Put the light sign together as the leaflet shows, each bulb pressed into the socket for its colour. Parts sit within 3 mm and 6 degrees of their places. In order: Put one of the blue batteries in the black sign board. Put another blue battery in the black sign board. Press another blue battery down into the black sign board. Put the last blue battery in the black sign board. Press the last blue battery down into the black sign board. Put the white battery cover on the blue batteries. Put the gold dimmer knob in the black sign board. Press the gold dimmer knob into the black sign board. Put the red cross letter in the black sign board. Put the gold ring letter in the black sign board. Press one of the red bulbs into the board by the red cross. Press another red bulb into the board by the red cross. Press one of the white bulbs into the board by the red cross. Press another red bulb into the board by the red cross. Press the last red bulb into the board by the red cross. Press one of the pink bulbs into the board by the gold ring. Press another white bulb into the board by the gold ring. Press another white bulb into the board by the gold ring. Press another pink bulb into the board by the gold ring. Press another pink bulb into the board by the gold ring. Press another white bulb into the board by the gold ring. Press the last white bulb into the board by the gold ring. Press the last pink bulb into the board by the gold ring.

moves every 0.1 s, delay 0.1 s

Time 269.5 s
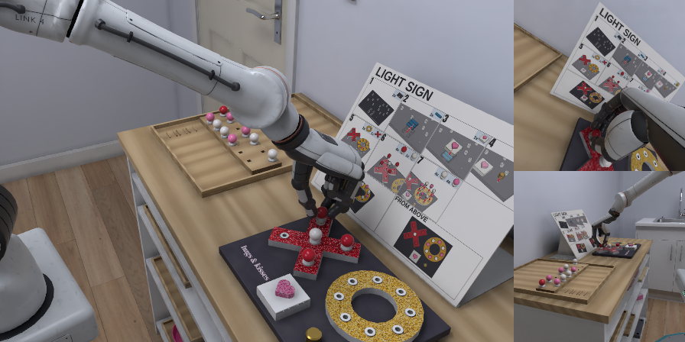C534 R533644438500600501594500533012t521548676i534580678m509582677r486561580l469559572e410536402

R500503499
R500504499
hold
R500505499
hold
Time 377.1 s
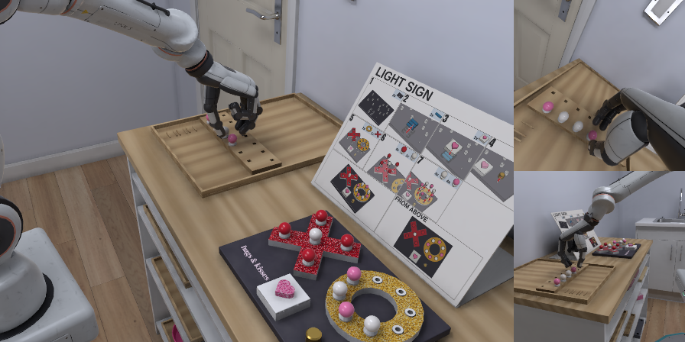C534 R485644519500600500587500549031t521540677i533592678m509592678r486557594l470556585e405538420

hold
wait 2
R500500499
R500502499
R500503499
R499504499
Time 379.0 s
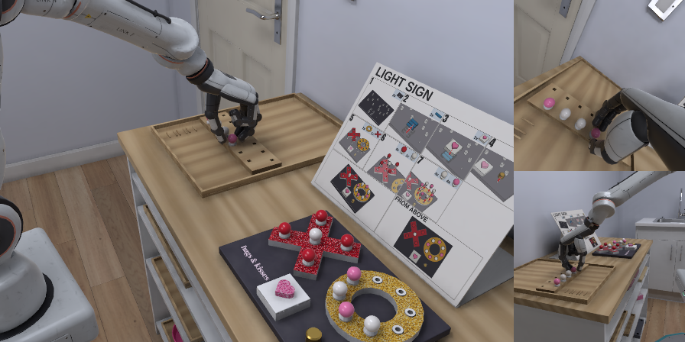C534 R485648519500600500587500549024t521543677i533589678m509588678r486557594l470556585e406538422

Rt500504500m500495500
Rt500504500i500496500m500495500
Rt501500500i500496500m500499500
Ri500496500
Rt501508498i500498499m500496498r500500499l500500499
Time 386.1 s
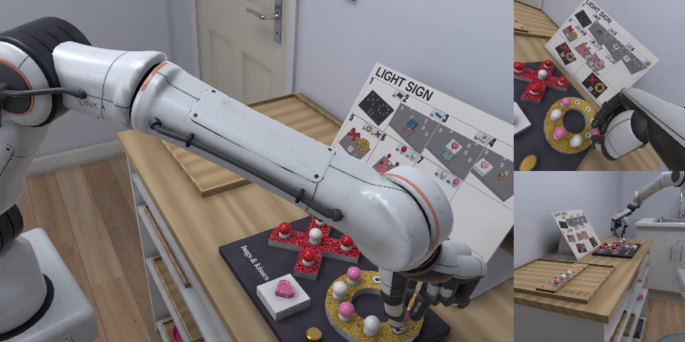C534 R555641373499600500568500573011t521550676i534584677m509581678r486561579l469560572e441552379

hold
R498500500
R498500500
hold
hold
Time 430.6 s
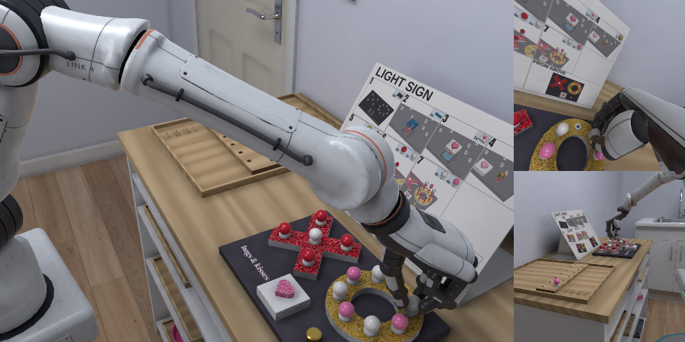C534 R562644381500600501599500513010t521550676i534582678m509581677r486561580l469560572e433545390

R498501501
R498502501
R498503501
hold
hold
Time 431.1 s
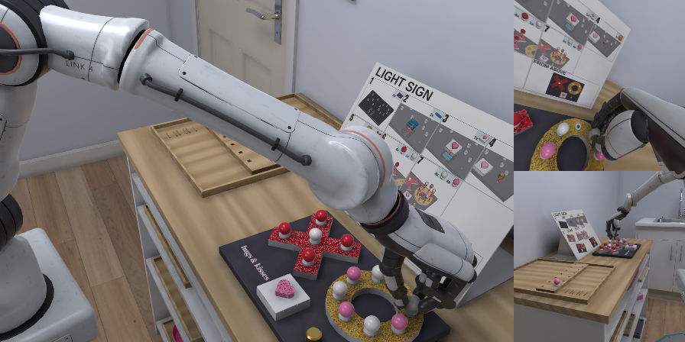C534 R562644381500600501599500513010t521550676i534583678m509581677r486561580l469560572e432545390

R500501501
R499501501
R498502501
hold
R498503501
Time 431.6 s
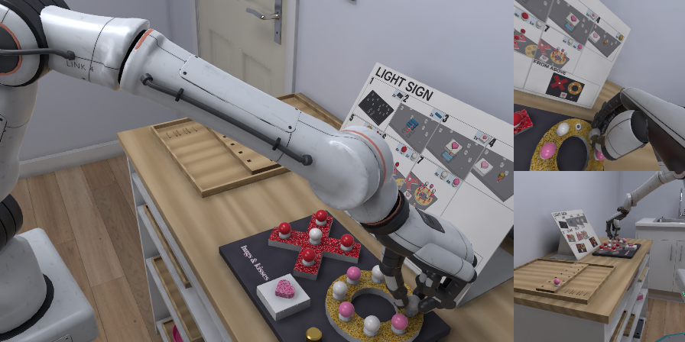C534 R562644382500600501599500513010t521550676i534583678m509581677r486561580l469560572e432545390

R498504500
R499503501
R500502500
R499502500
hold
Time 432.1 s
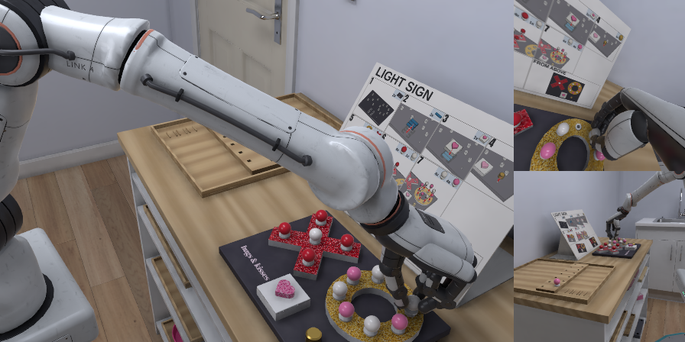C534 R562644381500600501599500513010t521550676i534582678m509581677r486561580l469560572e433545390

R499503500
hold
R498504500
hold
R499505500
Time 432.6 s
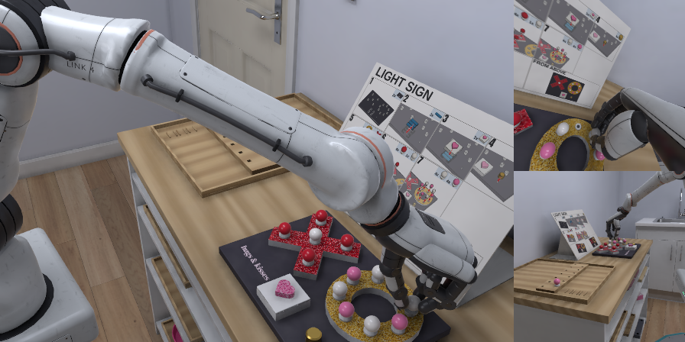C534 R562644381500600501599500513010t521550676i534583678m509581677r486561580l469560572e433545390

hold
R499506500t502527490
R499506500
R498506500
R498506500501500500500
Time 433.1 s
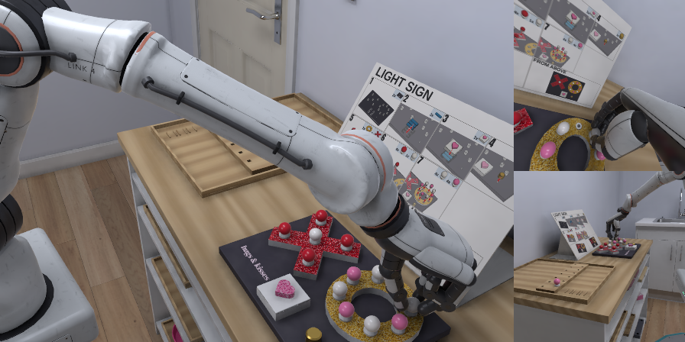C534 R562645381500600501599500513010t521550676i534582678m509581677r486561580l469560572e433545390

R499507500
hold
R499508501
hold
R498508501
R500500500500500500500
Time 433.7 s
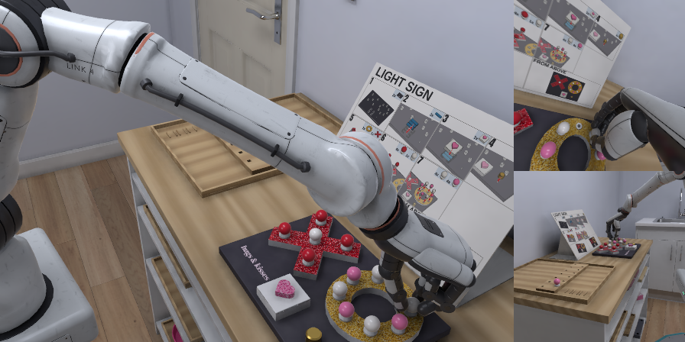C534 R562645381501600502599499513010t521550676i534582678m509581677r486561580l469560572e433545390

hold
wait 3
R500498500t501525491i497486495m500490496
R500496500t500511497i499493498m500496498
R500494500t500499500i500501500m500500499
R500492500t500499500m500501500
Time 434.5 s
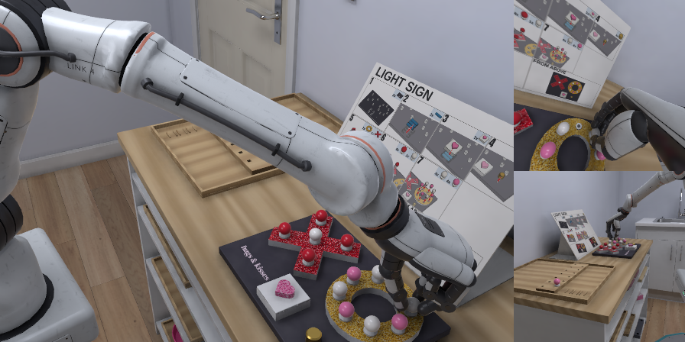C534 R562645381500600502599500513011t521550676i534583678m509581678r486561580l469560572e433545390

R499489500t500499500i500502500m500502500
R499489501t500498500i500503500
R499489501t500494500i500506500m500507500r500499502l500499502
R499489501t501493500i500507500m500509500r500500505l501497507
R499492500i500506500r500498505l500498505
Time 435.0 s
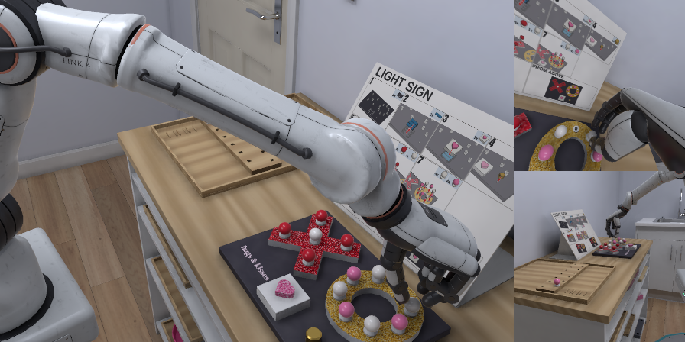C534 R562640381501600502599499513018t520546676i534587678m509585677r486561580l469560573e432544390

Rr500497509l501498507
Rt500499500l500500504
Rr499501505
R498499502r500500503l500500502
R495495509
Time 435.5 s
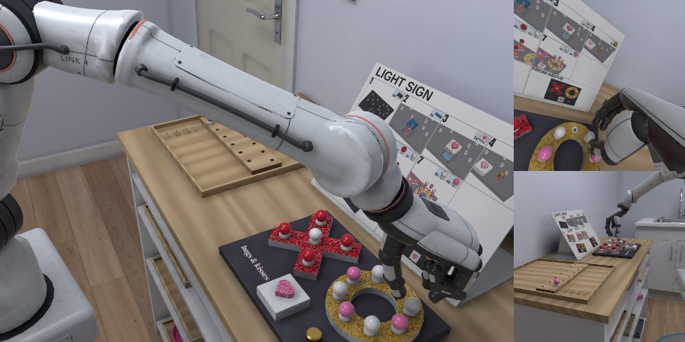C534 R562638381500600502599499513030t521541676i534592678m509592678r486558591l469557582e431544390

R489491518
R482491529r500499501l501499501
R477496537
R475498542500498500500l501499501
R474497544500496501500
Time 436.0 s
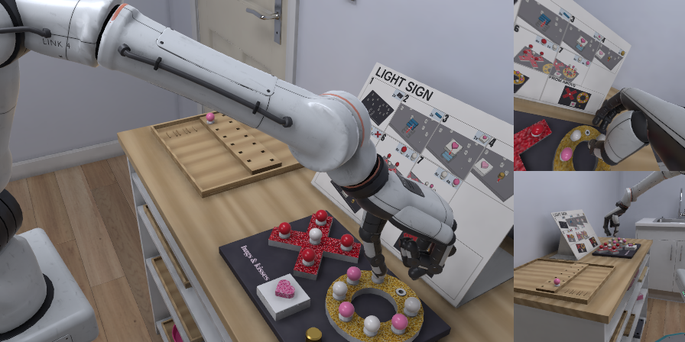C534 R555636393501600502599499513030t521541676i534592678m509592678r486557594l470556584e423540394

R474496543500496501500
R473497543500496501500
R473497544500496501500
R473497545501496501500
R473498545501496501500
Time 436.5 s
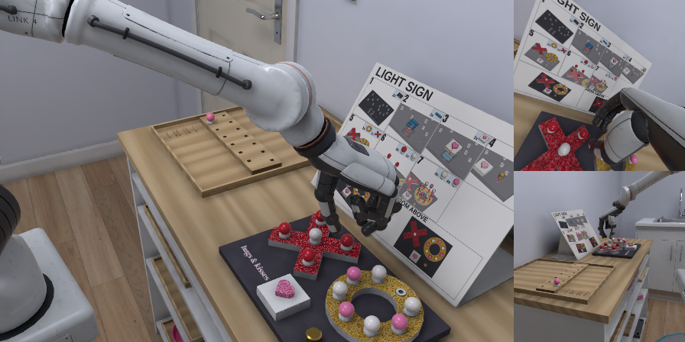C534 R541634417501600501598499519030t521541676i534592678m509592678r486557594l470555584e410536399

R473500544501496501500
R474500544501496501500
R475500544500496501500
R475499545500496501500
R476498543501496500500
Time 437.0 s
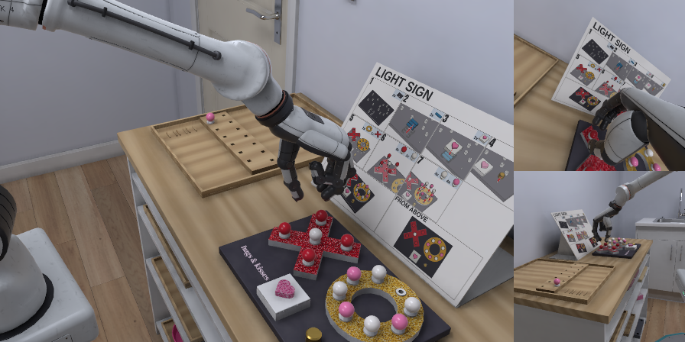C534 R526634442501600500596499526030t521541676i534592678m509592678r486557594l470555584e401534401

R477498541501496500500
R477499541501496501500
R476500543501496501500
R475500543501496501500
R476500544501496501500
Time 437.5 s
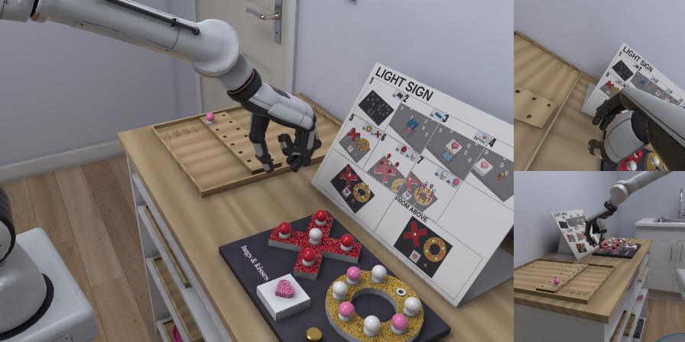C534 R513634465501600500594499533030t521541676i534592678m509592678r486557594l470555584e397534402

R478500544501496501500
R478501545501496501500
R477500545501496500500
R476500546501496500500
R477500546501496501500
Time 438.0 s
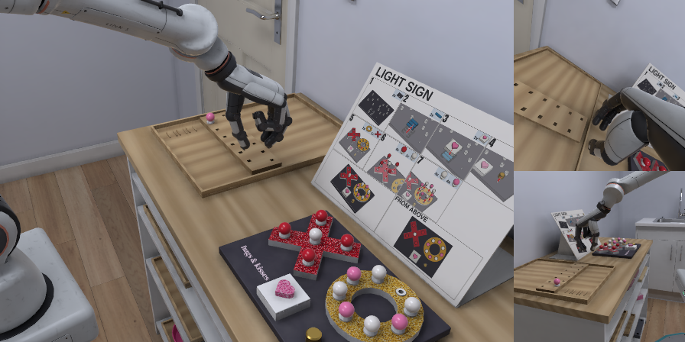C534 R500634490501600500592499540030t521541676i534592678m509592678r486557594l470555584e399534406

R478501546501496501500
R479502546501496500500
R479503546501496500500
R479503545501496501500
R478503544501497501500
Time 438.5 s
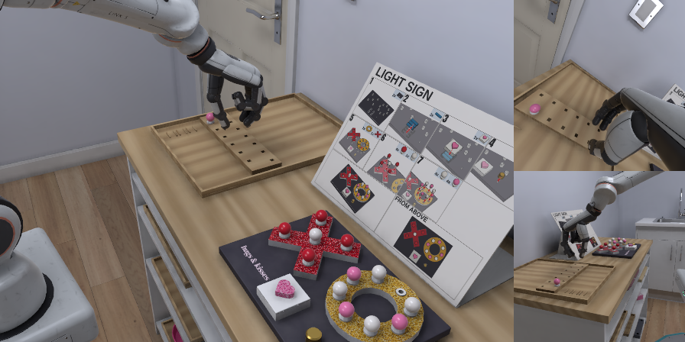C534 R487635516501600500589499546030t521541676i534592678m509592678r486557594l470555584e403536416

R477502544501498500500
R477504544
R477506542
R480509536
R484511528
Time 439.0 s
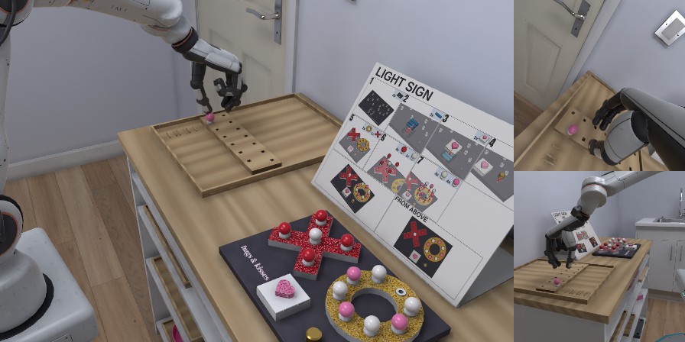C534 R474638541500600500587500549030t521541676i534592678m509592678r486557594l470555584e405541431

R491513516
R495513507
R498508501
hold
hold
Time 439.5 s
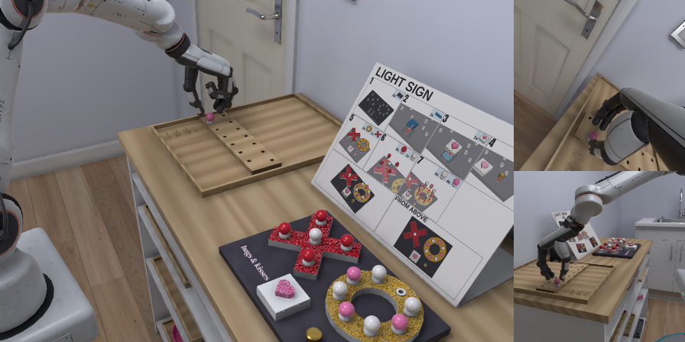C534 R469645550500600500587500549030t521541676i534592678m509592678r486557594l470555584e406545439

hold
hold
R501499498
hold
R500498498
R500498498
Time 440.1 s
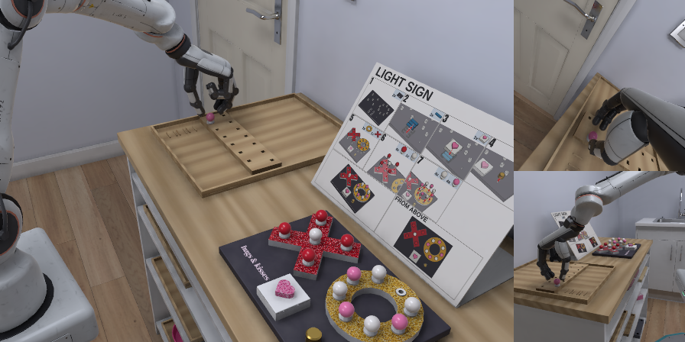C534 R470645549500600501587500549030t521541676i534592678m509592678r486557594l470555584e406545438

hold
hold
R499500499
R499503499
R499504498
R499505498
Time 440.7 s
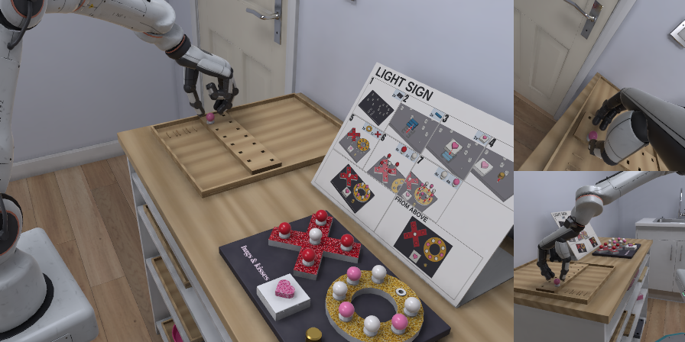C534 R470645549500600501587500549030t521541676i534592678m509592678r486557594l470555584e406545438

R499504499
R499504499
R500503498
R500502498
R500502498
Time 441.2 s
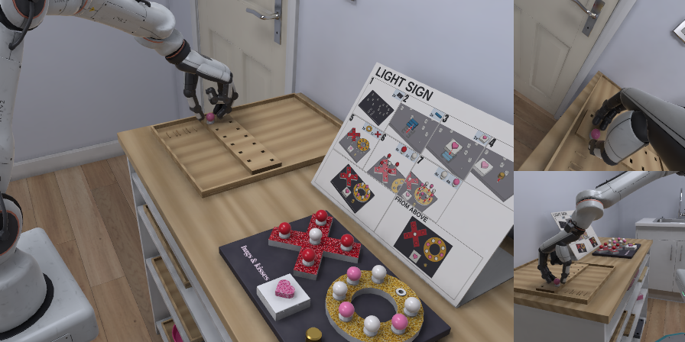C534 R469648549500600501587500549030t521541676i534592678m509592678r486557594l470555584e406545439

hold
hold
hold
Rt500504500i500496500m500496500
hold
Rt500504500i500496500m500496500
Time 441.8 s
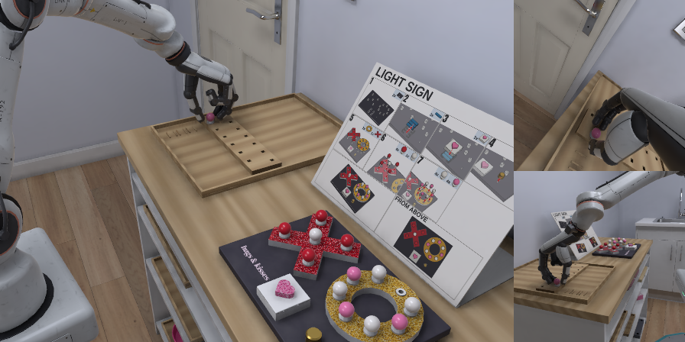C534 R469649549500600501587500549029t521542676i534592678m509591678r486557594l470555584e406545439

Rt500504500i500496500m500496500
Ri500496500m500496500
Rt500504500i500496500m500496500
Rt500499500i500496500m501500500
R500499499t500501500i499500500
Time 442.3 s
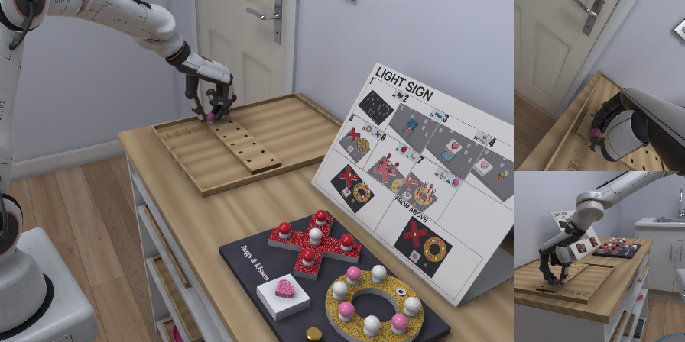C534 R469649549500600501587500549017t521547677i534585678m509585678r486557594l470555584e406545439

Rt501509498i499497499m500496499r500501498l500500499
Rt501516495i499495498m499493497r500500496l501500496
Rt501516495i499493498m499492497r500500496
Ri499492498m499492497r500500496l501501496
Rr500500496l501501496
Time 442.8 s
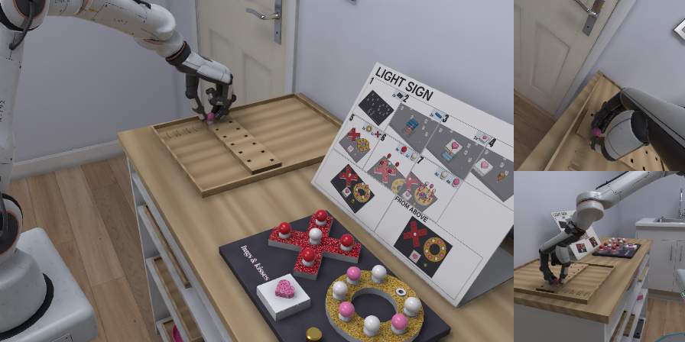C534 R469649549500600501587500549014t522549676i534584678m509585678r486557590l470555581e406545439

Rr500500496
Rr500501496l500501497
R500498499r500501496l500501497
R499497499
R499495499r499501497l500501497
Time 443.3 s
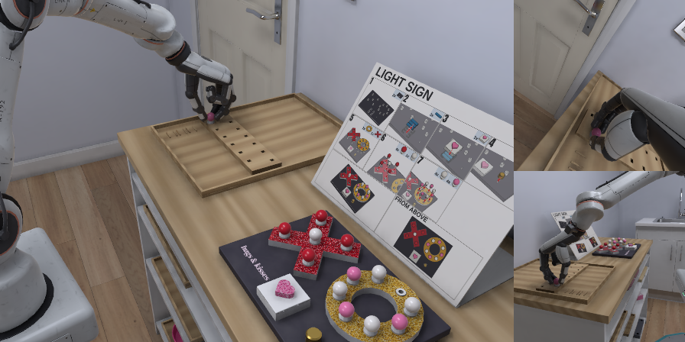C534 R469649549500600501587500549013t522549676i534584678m508584678r487558584l470557576e406545439

R499493498
R500493498
R500493499r500502498l500501499
R500494499
R500493499
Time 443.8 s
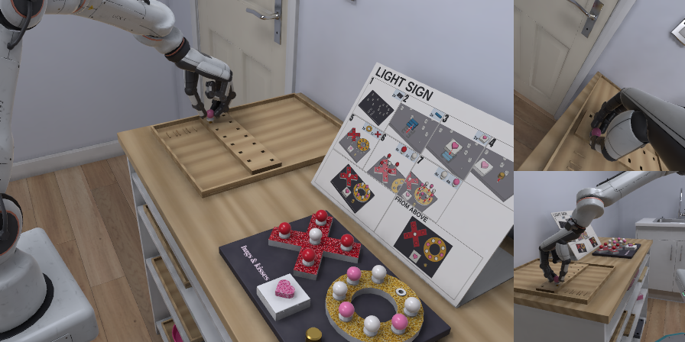C534 R469646549500600501587500549013t522549676i534584678m508584678r486559581l469559573e406545438

R500493499i498493497r499502499
R500493499
R500493499
R500493498
R500493498
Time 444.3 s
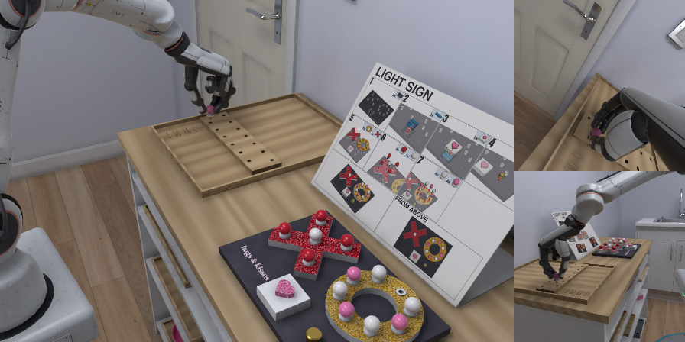C534 R469643549500600501587500549013t521549676i534584678m508584678r485561579l469559572e405544437

R500493499
R500493499
R500494498
hold
hold
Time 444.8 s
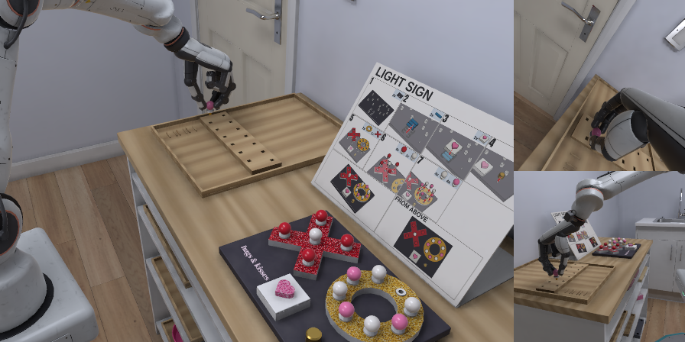C534 R469640549500600501587500549013t521549676i534584678m508584678r485561579l469559572e405544436

hold
R503492493
R508485485
R514484473t501515496i498492498
R519490463
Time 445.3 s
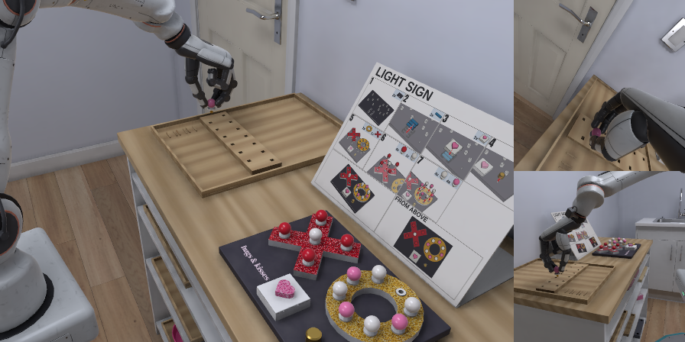C534 R471637546500600501587499549013t521549676i534584678m508584678r485561579l469559572e405542434

R521492456500501501500t501516495m500492497
R520493455t501518494i498490496m500491496
R520494455499502500500t501521493i498489496m500490496
R521495454
R520496455500502500500
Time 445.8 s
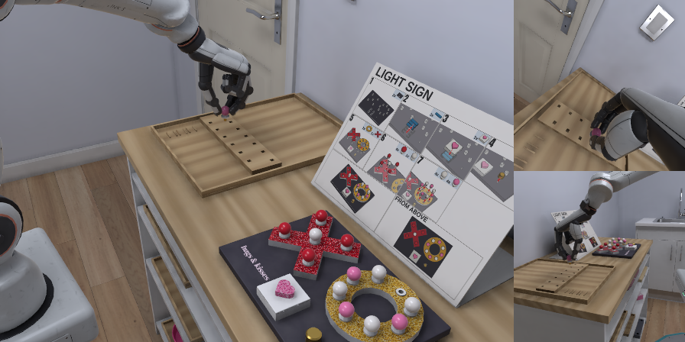C534 R482633524500600501588500548013t521549676i533583678m508584678r485561579l469559572e403537419

R520497454500502500500
R520497454499502500500
R520497454499502500500
R521497454499502499500
R522497455499502499500
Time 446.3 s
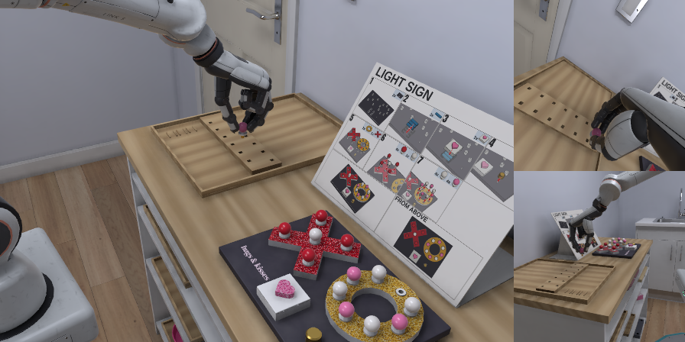C534 R494632499499600502589500545013t521549676i533583678m508584678r485561579l469559572e399534408

R522497455499502500500
R522498455499502500500
R523498456499502500500
R524499456499502500500
R525500457499502499500
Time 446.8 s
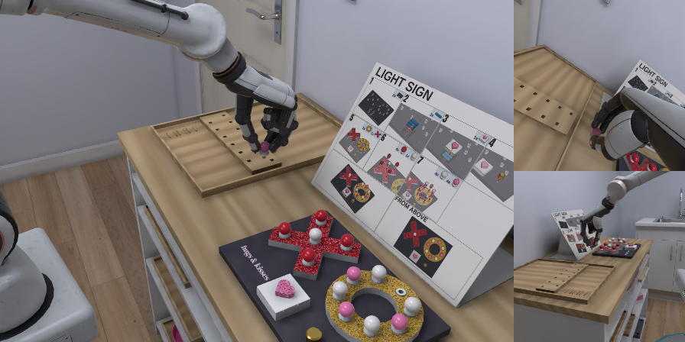C534 R506631475499600501591500542013t521549676i533583678m508584678r485561579l469559572e396534402

R526500459499502499500
R526500458499502499500
R526500458500502500500
R526500458500502500500
R525500458499502499500
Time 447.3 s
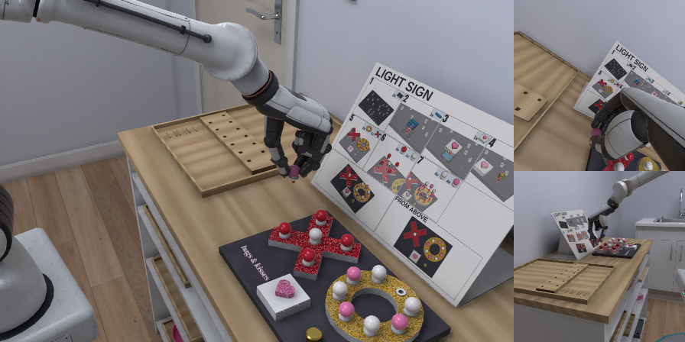C534 R521631452499600501592500539013t521550676i533583678m508584678r485561579l469559572e399534401

R526499458499502499500
R527499458499502499500
R527500459499502499500
R527500459499502499500
R526500459500502499500
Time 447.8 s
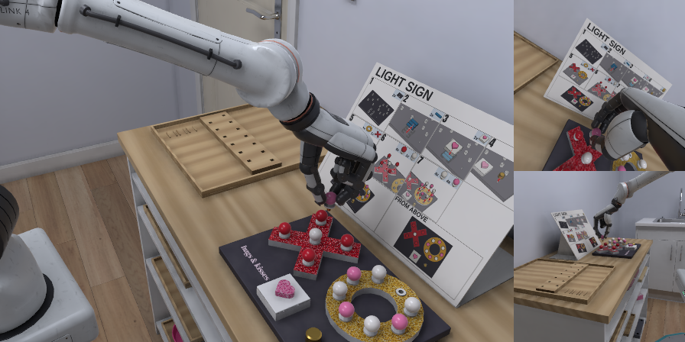C534 R536631429499600501593500536013t521550676i533583678m508584678r485561579l469559572e409535400

R525500460500502500500
R525500459499502500500
R525501459
R526503458
R526506459
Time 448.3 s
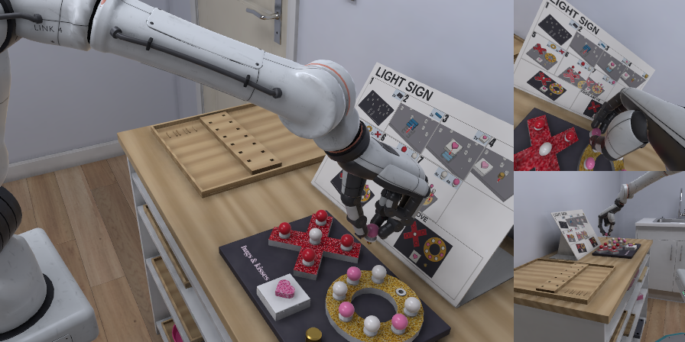C534 R551632407499600501594501534013t521550676i533583678m508584678r485561579l469559572e422539396

R520513468
R512519478
R506519489
R501515497
R498509500
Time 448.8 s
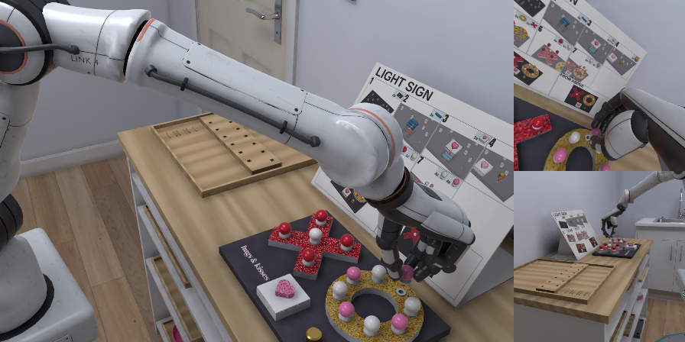C534 R561639392499600501594501534013t521550676i533583678m508584678r485561579l469559572e433545391

hold
hold
R499498501500500499500
hold
hold
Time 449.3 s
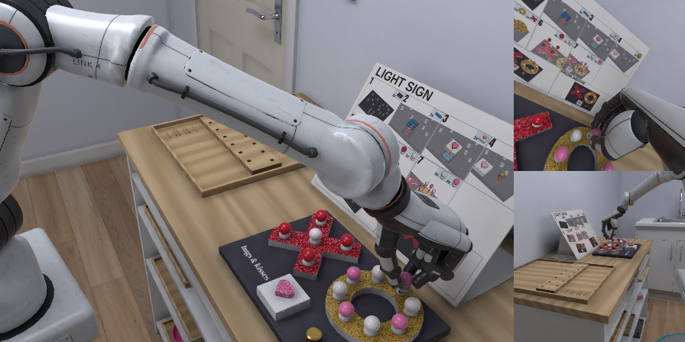C534 R561642392500600501594500533013t521550676i533583678m508584678r485561579l469559572e433545391

R498500501
R498501502
hold
R499500501
hold
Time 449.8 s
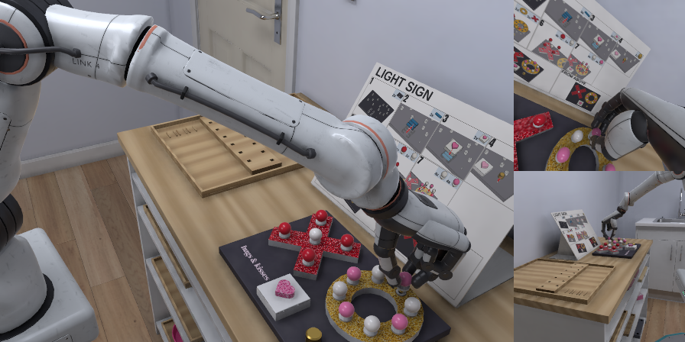C534 R561642393500600501594500533013t521550676i533583678m508584678r485561579l469559572e433545391

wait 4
R498498501
hold
R499499501
hold
hold
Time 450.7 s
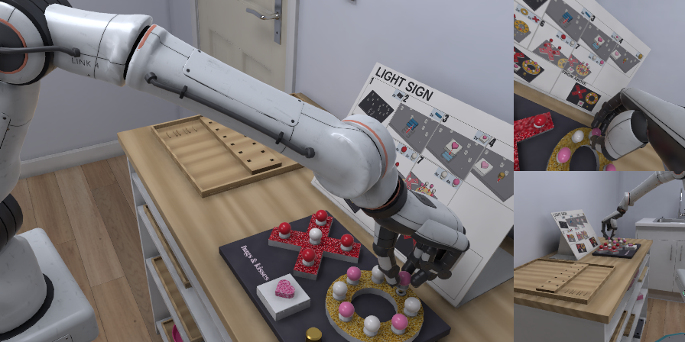C534 R561642393500600501594500533013t521550676i533583678m508584678r485561579l469559572e433545392

hold
R499499499
hold
R498500499
hold
R499499500
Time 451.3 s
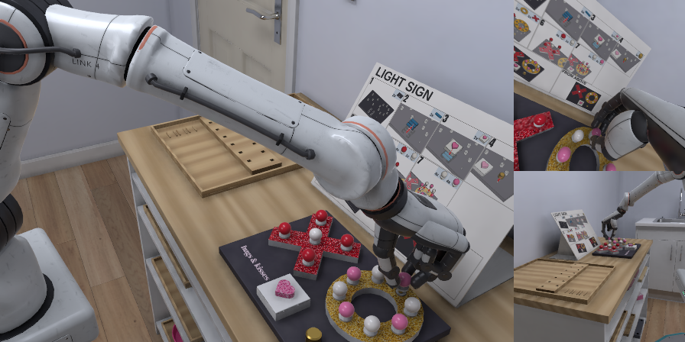C534 R561643392500600501594500533013t521550676i533583678m508584678r485561579l469559572e433545391

hold
Rt502523492i498488496m500488495
R499500501t503526491i498487495m499487494
R499502501t503527490m499486493
R499503500
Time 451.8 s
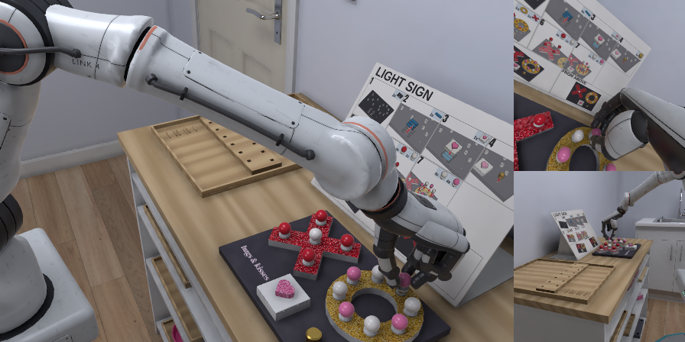C534 R561643393500600501594500533012t521550676i534583678m508583677r485561579l469559572e433545391

R499503500m500487494
R499503500
hold
R499502500
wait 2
R499501500
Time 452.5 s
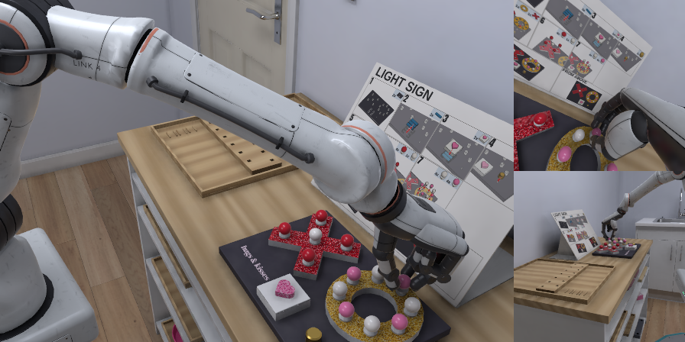C534 R561644393500600501594500533012t521550676i534582677m508583677r485561579l469559572e434545391

hold
R499500500
R498499500
R498500501
R499501501
R499502501
hold
R498503501
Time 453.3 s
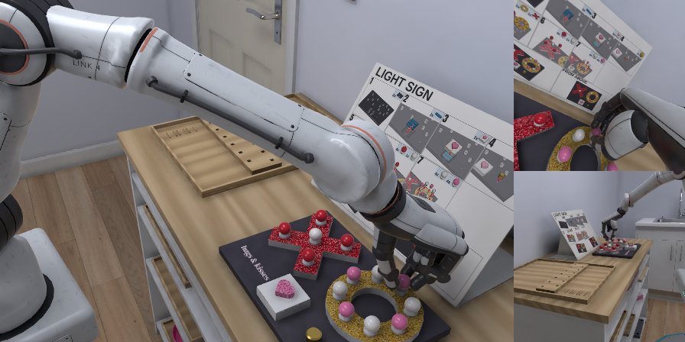C534 R561644393500600501594500533012t521550676i534582677m508583677r485561579l469559572e433545391

R498502501
R500501501
hold
hold
R499502500
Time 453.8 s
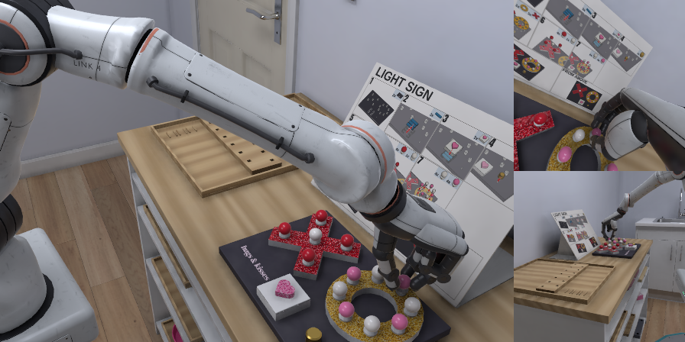C534 R561644393500600501594500533012t521550676i534582677m508583677r485561579l469559572e434545391

R499503500
hold
R499504501500500501500
R499505501
R499505500500500501500
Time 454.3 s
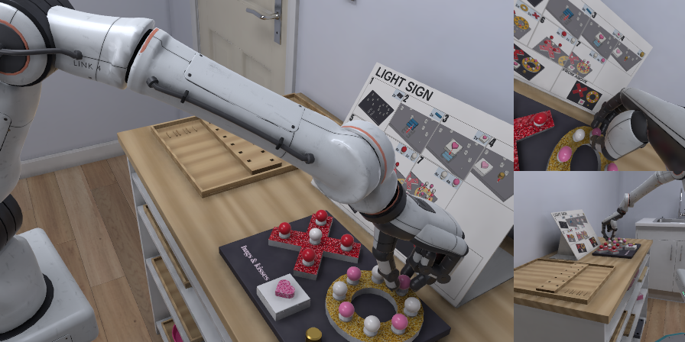C534 R561644393500600501594500533011t521550676i534582677m508583677r485561579l469559572e434545391

R499506500
R499506500499500501500
R498506500
R498506500500500501500
R499506500
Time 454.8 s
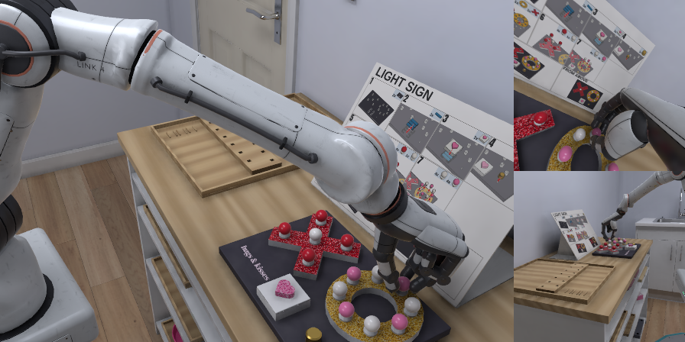C534 R561645393499600500594501533011t521550676i534582677m508583677r485561579l469559572e434546392

R499507500
R498508500
R498509500
hold
hold
